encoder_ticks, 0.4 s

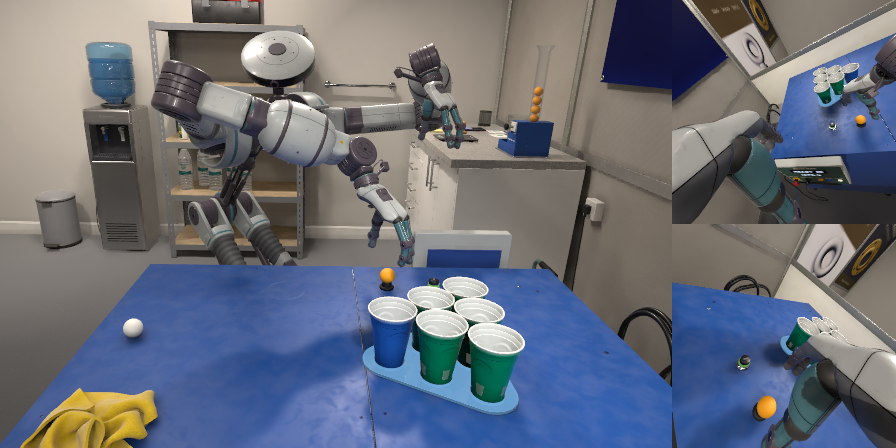R joints -26 139 54 111 65 -60 89, 797 -155 112, 0 2 -100, 98 -18 0, 108, tips 21 -6 153, 30 122 154, 6 122 155. L joints 130 55 -62 116 80 -90 42, 696 190 347, -1 0 -100, -96 29 0, 119, tips 21 14 152, 30 -130 154, 6 -130 154. Torso joints 280. Camera 1475 -1073 579, -65 69 -33, 72 69 2
1757,3631,2666,3307,2788,1364,3058,108,21,-6,153,30,122,154,6,122,155,3528,2672,1338,3365,2961,1025,2529,119,21,14,152,30,-130,154,6,-130,154,280

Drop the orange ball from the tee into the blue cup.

1725,3636,2685,3309,2759,1351,3075,109,21,-6,153,30,123,154,6,122,155,3528,2671,1338,3365,2961,1026,2529,119,21,14,152,30,-130,154,6,-130,154,280
